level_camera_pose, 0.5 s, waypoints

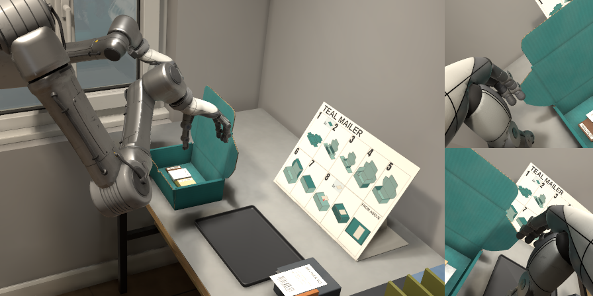R 7 786 1419, 8 100 4, 90 -9 43, 91, tips 10 -2 134, 25 104 136, 6 107 135, -12 106 131. L -121 788 1712, 10 99 -4, -93 8 -36, 49, tips 13 -19 134, 25 -83 136, 6 -84 135, -11 -85 131. Base. Camera 1775, 4 50 87, 100 -8 0
R502696605508600504590491543091t500500500i500500500m500500500r500500500 L470697678510599496407508464049t500500500i500500500m500500500r500500500 B500500500

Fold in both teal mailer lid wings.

R508697606510599506590489543061t503515500i500486499m500483500r500487500 L487696684506599487407501463049t500499500m500499500r500499500
